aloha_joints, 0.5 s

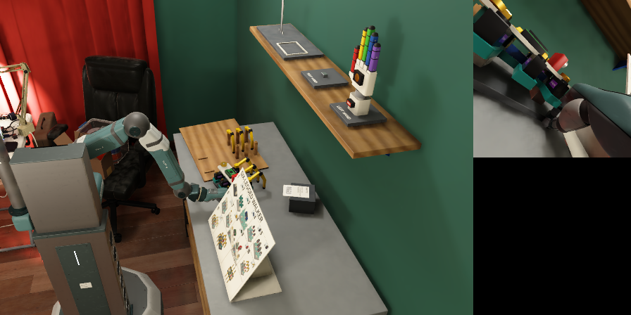R joints 96 54 108 -51 0, 6 -648 15, -5 -54 -84, -10 -84 54, 0, tips 8 45 124, 20 38 120, 6 44 69. Torso joints 602. Base. Camera -1357 -445 1258, 80 -13 -58, -16 -99 0
[1.675, 0.946, 1.876, -0.897, 0.009, 0.00, 0.008, 0.045, 0.124, 0.020, 0.038, 0.120, 0.006, 0.044, 0.069, 0.602, 0.000, 0.000, 0.000]

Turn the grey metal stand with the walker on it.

[1.660, 0.998, 1.741, -0.817, -0.003, 0.00, 0.015, 0.054, 0.122, 0.019, 0.043, 0.123, 0.006, 0.044, 0.068, 0.601, 0.000, 0.000, 0.000]
